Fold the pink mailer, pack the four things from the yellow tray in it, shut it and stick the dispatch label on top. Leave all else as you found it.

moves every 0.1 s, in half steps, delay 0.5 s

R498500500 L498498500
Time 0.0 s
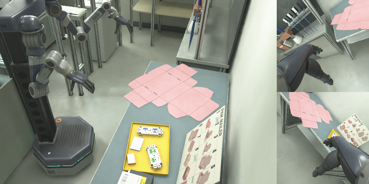C541 R425733521500600500600500502096t515488623i521606624m504606625r487607622l472604602e358744534 L476733691500600500400500498096t515512623i521394624m504394625r487393622l472396602e395734685

hold
Li501500500r500511501l500502501
Li502500500m501500500r500542494l502524507
Li502500500m502500500r502563467l506554496
Lr503551448l507561468
Ll505539455
Ll501511465
Ll500499484
Lr500499495l500499494
Ll501500497
Ri501500500r500489501l500498501
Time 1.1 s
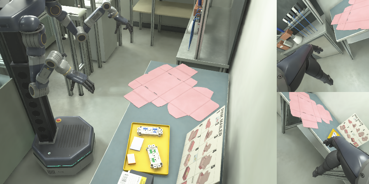C541 R425733521500600500600500502096t515488623i521606624m504606625r487607622l472604602e358744534 L476733691500600500400500498096t515512623i523395624m506394625r489457591l477450598e395734685

Ri502500500m501500500r500458494l502476507 Lr500500499
Ri502500500m502500500r502437467l506446496
Rm502500500r503449447l507439468
Rr502477457l505461455
Rl501488464
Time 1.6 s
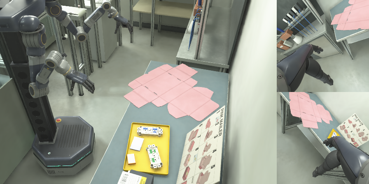C541 R425733521500600500600500502096t515488623i521606624m504606625r487607622l472604602e358744534 L476733691500600500400500498096t515512623i523394624m506394625r490460567l479461560e395734685

Rr500500496l500500486
Rr500500498l501500497
Rr500500498l501500498 B503502497
Rr500500498 B510509490
Rr500500498 B520517479
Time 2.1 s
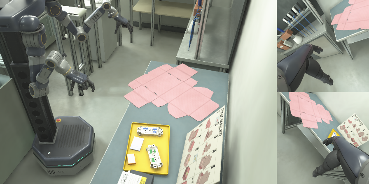C541 R425733521500600500600500502096t515488623i523606624m506606625r490540572l479537570e358744534 L476733691500600500400500498096t515512623i523394624m506394625r490460566l479461560e395734685

Rr500500498l500501499 B531524470
B539530463
R507500505r500500498l500501499 L507506505 B544535457
Rr500501499 B548537453
B549537452
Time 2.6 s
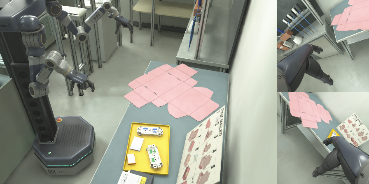C541 R425733521500600501600500501096t515488623i523606624m506606625r490540569l479538561e359744535 L478732690500600500400500499096t515512623i523394624m506394625r490460566l479461560e398734686

B547535453
B543533457
B537529463
B529523471
B520516481
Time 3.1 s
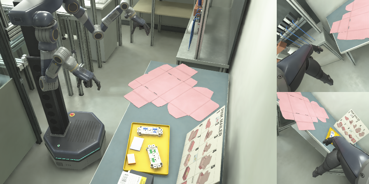C541 R436733528500600500599500484096t515488623i523606624m506606625r490540566l479539560e373744554 L516733686500600500401500516096t515512623i523394624m506394625r490460566l479461560e439734694

B509508491
hold
hold
hold
hold
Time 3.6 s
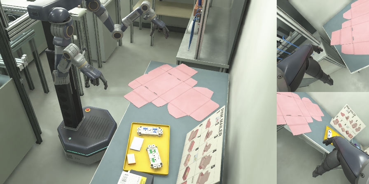C541 R444733531500600500596500471096t515488623i523606624m506606625r490540566l479539560e383744564 L545733677499600500404499529096t515512623i523394624m506394625r490460566l479461560e465734696

hold
hold
hold
hold
hold
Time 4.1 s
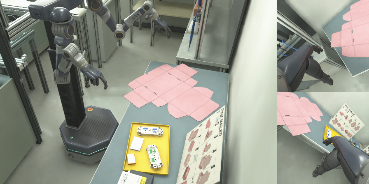C541 R444733531501600500595500469096t515488623i523606624m506606625r490540566l479539560e385744565 L547732675500600500405500530096t515512623i523394624m506394625r490460566l479461560e469734696

R536490507498498492500t500502501i500497501m500498500 L526490468496502493500t500498501i500503501m500502500
R579482514497494486500t500510501i500487501m500490500 L554484437495506487500t500490501i500513501m500510500
R593482515497492484500t500511501i501486501m500488500 L564482425495508485500t500489501i501514501m500512500
R591482513496494482500t500514501i501489500m500488500 L564480425492506483500t500486501i501511500m500512500
R589480515496494480500t500512500i500490500m500488500 L562478425492506483500t500488500i500510500m500512500
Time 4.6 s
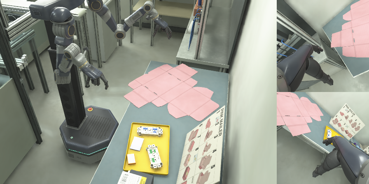C541 R444733531500600500595500470096t515488623i523606624m506606625r490540566l479539560e385744565 L548733675500600500405500530096t515512623i523394624m506394625r490460566l479461560e469734696

R587478516496494480500t500512500i500489500m500488500e524486458 L560478428492506483500t500488500i500511500m500512500
R587478516496494482500t500512500i500489500m500488500e525482456 L560478428492506481500t500488500i500511500m500512500
R589478515496494482500t500511500i500491500m500489500 L562478425494508481500t500494500i500505500
R591480515496492480500t500511499i499496499m500495499r500500499l500500499 L562480425494508483500t500489499i499504499m500505499r500500499l500500499
R591480513496492480500t500499500i500497500m500497500 L562480427492506483500t500499500i500503500m500503500r499500500
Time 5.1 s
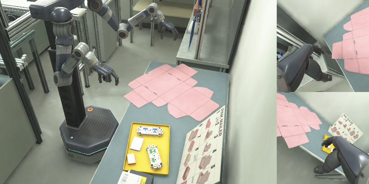C541 R466729534513599498596487475075t515502625i524590626m506593625r490540566l479539560e390741554 L563729658511599494407513535075t515498625i524410626m506407625r490460566l479461560e477729690

R589480515496494480500t500502500i500497500m500497500 L562480427492506481500t500497500i500504500m501504500r499500500
R589478515498494480500t501517497i500489499m500490498r500500498l501500498 L560480428492506481500t501489498i500506499m500506499r500500499
R589478514498494480500t500502500i500499500m500499500r500500501l501500501e546480476 L560478428492506481500t502473493i499514497m500513496r500500497l500499498
R589480514496494480500i500503500r500500501e546478478 L562478427492506481500t500496500i500502500m500502500r501500500l500499500
R589480514496494482500 L562480427492506483500t499510502i501495501m500496502r500500501l500500501
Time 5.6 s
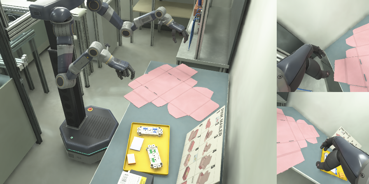C541 R492724538528596496594471482043t515519624i523576625m506577625r490540566l478539559e399736544 L581723637525596487413528540046t515483624i523422625m506422625r490460566l479461559e486720682

R583480513496494482500 L557480434492506483500
R551488509 L532486460
R515494503499500494500t500499500 L508492488499500494500
hold
hold
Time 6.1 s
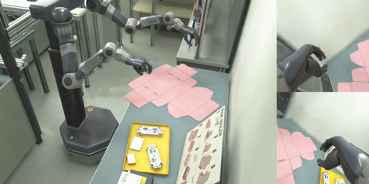C541 R518718541544590496589456489038t515521624i524574625m506575625r490540566l479539560e412730537 L599718616538590479421544542023t516469622i523431624m506430624r490460565l478460558e494707671

hold
hold
Re505502505
R498498502e511512522
Re515518533
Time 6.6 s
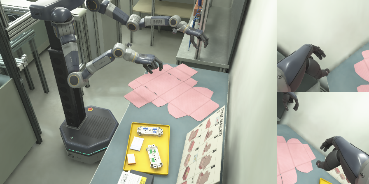C541 R528716543550587495586450492042t515519624i524575625m506575625r490540566l479539560e416729537 L605716608543587476424550542041t515481624i524425625m506425626r490460566l478461559e496702667

Re516518537
Re516516535
hold
hold
hold
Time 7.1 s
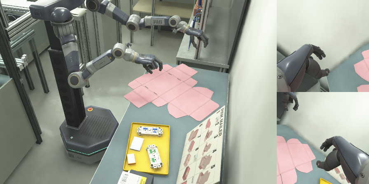C541 R528716542550587495586450492042t515519624i524575625m506575625r490540566l479539560e417731539 L606716609544587476424550542041t515481624i524425625m506425626r490460566l478461559e496702667

hold
hold
hold
R498502502 L497502503
R498510502e505512503 L497510503e502506502
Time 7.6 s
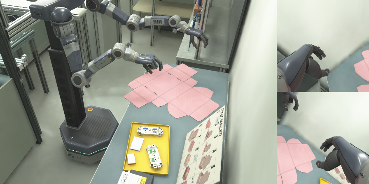C541 R528716543550587495586450492042t515519624i524575625m506575625r490540566l479539560e419734546 L605716609544587476424550542041t515481624i524425625m506425626r490460566l478461559e496702667

R498522500e505524503 L497522503e504518501
R498532500e504534499 L498530500e503528497
R498540502e502540500 L498538500e501536496
R498548502e500544502 L496548501e500540498
R498548500e499544504 L496550501e500540498
R496542501e500540502 L497544503e502538498
R497538503e502538500 L496538501e502536498
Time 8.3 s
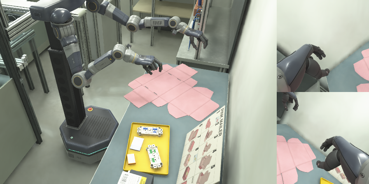C541 R528719543550587495586450492042t515519624i524575625m506575625r490540566l479539560e419737547 L605719609544587476424550542041t515481624i524425625m506425626r490460566l478461559e496705668

R498538502e502538498 L496538501e502536498
R498540500e502538500 L496538501e502536498
R498538500e502538500 L497538503e502534498
R498536502e503536497 L498534502e502534498
R498536502e503538497 L498536502e501534496
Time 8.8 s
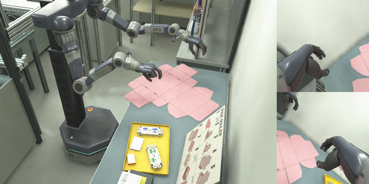C541 R528733543550587495586450492042t515519624i524575625m506575625r490540566l479539560e419751548 L605733609544587476424550542041t515481624i524425625m506425626r490460566l478461559e496719667

R498540500e502540500 L496540501e501536496
R498538500e502538500 L496538501e502536498
R498536500e503538497 L496536501e502534498
R498536502e503538497 L496536501e502534498
R498536502e504538499 L497536503e502534498
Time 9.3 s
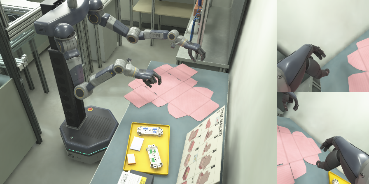C541 R528744543550587495586450492042t515519624i524575625m506575625r490540566l479539560e419762547 L606744609544587476424550542041t515481624i524425625m506425626r490460566l478461559e496730667

R498538500e502538500 L498536502e502534498
R496540501e502540500 L498538500e502536498
R498540500e502540500 L496540501e502538498
R498536500e503538497 L496538501e502536498
R498530502e505536495 L497530503e502534500
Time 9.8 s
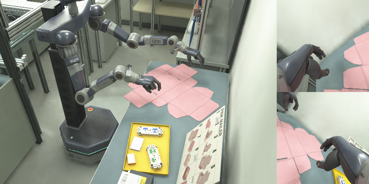C541 R528754543550587495586450492042t515519624i524575625m506575625r490540566l479539560e419771547 L605754609544587476424550542041t515481624i524425625m506425626r490460566l478461559e496739667

R498522502e509530492 L497520503e504528499
R498510502e505516495 L498510500e503514497
R498502500e502504500 L498502500
hold
hold
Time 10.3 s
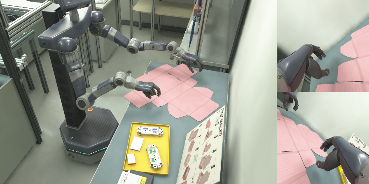C541 R528765543550587495586450492042t515519624i524575625m506575625r490540566l479539560e419782547 L605765609544587476424550542041t515481624i524425625m506425626r490460566l478461559e496750667

hold
hold
R499524504 L499524504
R501548504500498500500 L501548506
R501546504 L501548506
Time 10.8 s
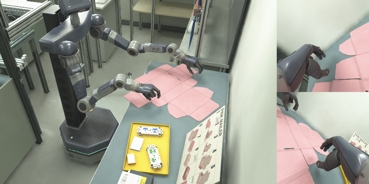C541 R528768543550587495586450492042t515519624i524575625m506575625r490540566l479539560e420786547 L605768609544587476424550542041t515481624i524425625m506425626r490460566l478461559e496754667

R498530502 L498528502
R498514500 L496512501
L496512501
Rt500496501 Lt500504501
Rt500495501
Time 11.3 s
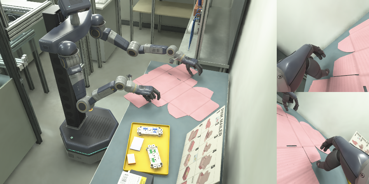C541 R528773543550587496586450492042t515519624i524575625m506575625r490540566l479539560e417788549 L606773609544587476424550542041t515481624i524425625m506425626r490460566l478461559e495755667

R502510502t500494501 L498510500500502502500t501505501
R500510508500496500500 L490510500500506502500t501506501
R497508513500490500500t500493501 L478508503500508500500t501507501
R487508507500482500500t501492501 L467508501500516500500t501509501
R478508501500474498500t503491501 L461508500500526502500t501510501
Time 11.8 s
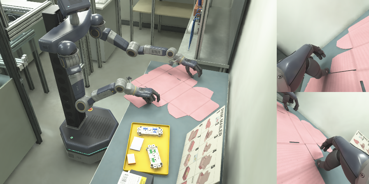C541 R527776543550586496586450492039t515522624i524575625m506575625r490540566l479539560e416789551 L606776610544586476425550542038t515478624i524425625m506425626r490460566l478461559e495756667

R476506495501474496500t503488501 L456506505500528502500t502512501
R482504492501478496500t502487501 L451508509500526502500t503513501
R489504488501480496500t501486501 L452508514500522502500t503514501
R493506485503482493500t499485501 L457510518500520502500t503516501
R496506482502480491500t497484501 L461512519500516502500t502516501
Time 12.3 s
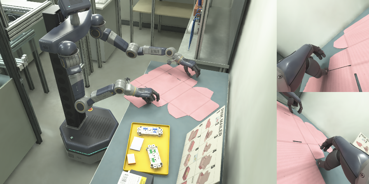C541 R526776544551586500586449501036t514524624i524575625m506575625r490540566l479539560e415789550 L602776609542586471429551549036t514476624i524425625m506425626r490460566l478461559e493760670

R500504480502480489500t494483501 L459512519500516502500t501516501
R501504477502486491500 L452512523501516504500t501517501
R505506485503490493500t492485501 L447512528501518504500t500517501
R511508485502488489500t490485501 L449514527502516502500t500517501
R519508482503484485500t489486501 L453514527502514502500t500518501
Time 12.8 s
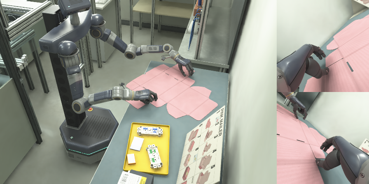C541 R524776543556582513580443519037t521523624i524575625m506575625r490540566l479539560e411788546 L589776613535586463442551563037t516477624i524425625m506425626r490460566l478461559e489768677

R522512481503484487500t487487500 L451516527501514504500
R521512485504488489500t487488500 L451516527501514504500t500518500
R515512493502494491500t486488499 L467516519
R507512496499498496500t486488499 L485516507t501519500
hold
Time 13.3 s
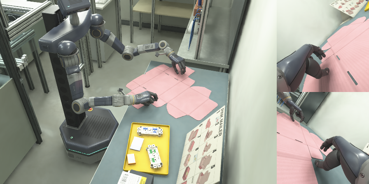C541 R525775539561576522572435526042t521518625i524575625m506575625r490540566l479539560e412787544 L578775619530586459451551570039t516479624i524425625m506425626r490460566l478461559e485773682

Rt487488499
Rt488488499 Lt501520501 B499500500
Lt502520501 B491500500
B478500500
Lt503522501 B471500500
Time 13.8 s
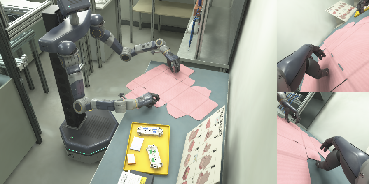C541 R528774538564571529565430529042t516518625i524575625m506575625r490540566l479539560e416785542 L570775623527586457455551574040t514480624i524425625m506425626r490460566l478461559e481778685

Rt496482500 Lt504524501 B475499499
Rt502482501 Lt504524500 B488499499
Rt505486501 Lt505520499
Rt508487501
Rt508489501 Lt504514499
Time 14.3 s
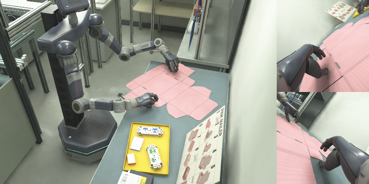C541 R524776539564572529565430529037t506523623i524575625m506575625r490540566l479539560e412785544 L565775625526586457455551574037t513477624i524425625m506425626r490460566l478461559e477777687

Rt507490501 L500526498t502511499
Rt508491501 Lt501510500
Rt508492501 Lt501509500
Rt509493501 Lt500507501
Rt510493501 Lt500506500
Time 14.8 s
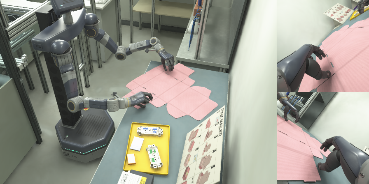C541 R517774539564571528565430529046t509515624i524575625m506575625r490540566l479539560e405785545 L559774627526586457455550574049t517489625i524425625m506425626r490460566l478461559e471777688

Rt510494501 Lt499505501
R502502502500500500500t511494501 L502502502500500500500t499504500
Rt511495501 L500502502t499503501
R505502505502498498500t508495501 L491502508498502498500t498502500
R504502511503496495500t505497501 L479504515t497499500
R507502513503494495500 L476502520500504500500t498500500
R507504513503494495500t502498500 L476502520500504500500t499500500
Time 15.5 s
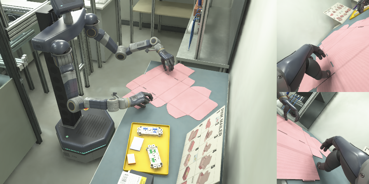C541 R517774538564572527565430530045t515516624i524575625m506575625r490540566l479539560e405784545 L559774627525587458455549575047t517487625i524425625m506425626r490460566l478461559e472777689

R508504510503496495500t500499500 L478500519t500499500
R508502507503496495500t499500500 L481496516500504500500t500499500
R507496494t497500500 L492484512t501498500
R507490484t496500500 L497470503
R507490486502498498500t496501499 L475464487502504502500t501498500
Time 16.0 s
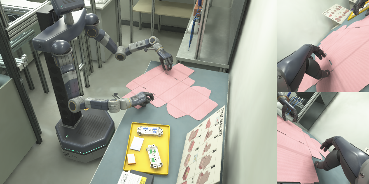C541 R519773539565570530563428531046t520515625i524575625m506575625r490540566l479539560e406784545 L556774630525587458457549575045t514485625i524425625m506425626r490460566l478461559e470779690

R507494492t497502499 L445466473504508501500
R507496496t498502499 L427480465505512503500
R507498496500500498500t499502500 L418494460507514503500
R509500496 L415498459507514503500
R512498497502498498500 L415498457507514505500
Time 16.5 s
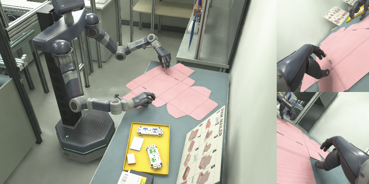C541 R522773538566568532560426531045t518516625i524575625m506575625r490540566l479539560e409783544 L552770632524587457458549576043t515483625i524425625m506425626r490460566l478461559e469779691

R509498496 L415498457507514505500
R509498496 L415498459507512505500
R509498496500500498500 L415500457507512503500
R510498498500498498500 L417504459505512503500
R510498498 L417514459
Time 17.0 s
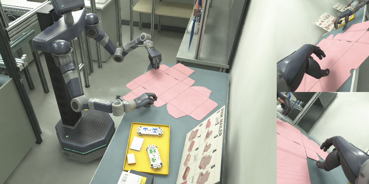C541 R524772536567567533559425531042t515518624i524575625m506575625r490540566l479539560e411781543 L531766622517590460466544583042t515482625i524425625m506425626r490460566l478461559e465782690

R507500496502500498500 L425520465502502502500
R504498499 L455512481
hold
L500500502
hold
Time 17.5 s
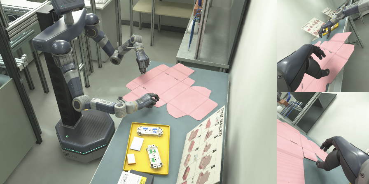C541 R528772535567566535557424531042t515519624i524575625m506575625r490540566l479539560e415778541 L506768609510593464475538589042t515482625i524425625m506425626r490460566l478461559e458787686

hold
hold
R496498501
R495498503
R497498503
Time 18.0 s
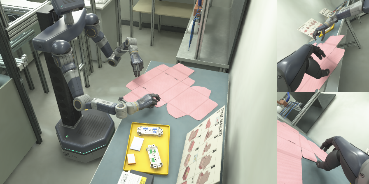C541 R529772534568565535557424531042t515519624i524575625m506575625r490540566l479539560e416777541 L500770606510593465475537589042t515482625i524425625m506425626r490460566l478461559e455789685

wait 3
L497498503 B505500500
B516501500
B527502500
B533503500
B531502500
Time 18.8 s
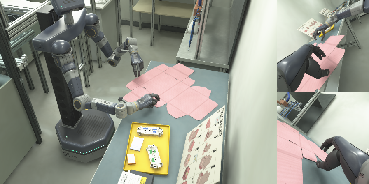C541 R528772534568565535557424531042t515519624i524575625m506575625r490540566l479539560e416778542 L500770606510593465475537589042t515482625i524425625m506425626r490460566l478461559e455789685

B520501500
hold
hold
hold
hold
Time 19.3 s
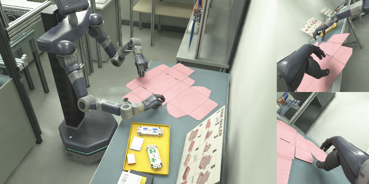C541 R538772532568565535557424531042t515519624i524575625m506575625r490540566l479539560e426778539 L510770604510593465474537589042t515482625i524425625m506425626r490460566l478461559e465789683

hold
hold
hold
L497498503
hold
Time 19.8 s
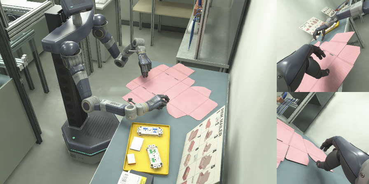C541 R542771531568564535556423531042t515519624i524575625m506575625r490540566l479539560e430778538 L514769603510593464475537589042t515482625i524425625m506425626r490460566l478461559e470789681

hold
R491498508499508504500 L542490505500488498500
R483496514498516511500 L584480510498478498500
R479496515499520513500 L599478513498474498500
R479496515498520511500 L601480513497472497500
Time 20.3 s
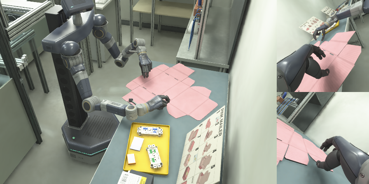C541 R543772531568564535557424531042t515519624i524575625m506575625r490540566l479539560e430778538 L515770603510593465475537589042t515482625i524425625m506425626r490460566l478461559e470789681

R479496515496520511500 L601486513497472497500
R479496517496518511500 L601492511497472497500
R481494516498518511500 L601498511497472497500
R481496514498520511500 L601502511497472497500
R481496514498520511500 L601504513497472497500
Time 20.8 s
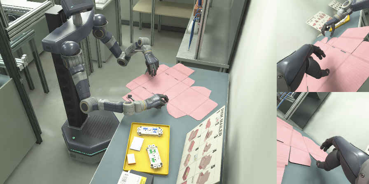C541 R540772532567569528564428525042t515519624i524575625m506575625r490540566l479539560e425781540 L530767604515593465463538585042t515482625i524425625m506425626r490460566l478461559e476785681

R479496517499518513500 L601504513497472495500
R479496517497518513500 L601504511497472495500
R481496514496520511500 L601504511497472497500
R483498514498520511500 L601504511497472497500
R481500514498518511500 L598508509497474495500
